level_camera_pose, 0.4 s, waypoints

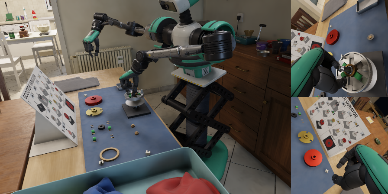R -321 310 1281, 0 100 0, -60 0 -80, 7, tips 15 31 124, 15 63 125, 6 43 74, -10 40 66, -21 39 59. L -103 452 1017, -6 99 -13, 78 -3 -63, 9, tips 15 -30 124, 15 -63 126, 7 -45 62, -10 -43 56, -22 -42 50. Base. Camera 572, -3 43 90, 100 6 0
R420578570500600500440500420007t500500500i500500500m500500500r500500500l500500500 L474613504494599487578497437009t500500500i500500500m500500500r500500500l500500500 B500500500

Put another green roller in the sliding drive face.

Ri500499500r500500499l499500499 L473605502495599488580497440009t500501500m500500501r500501500
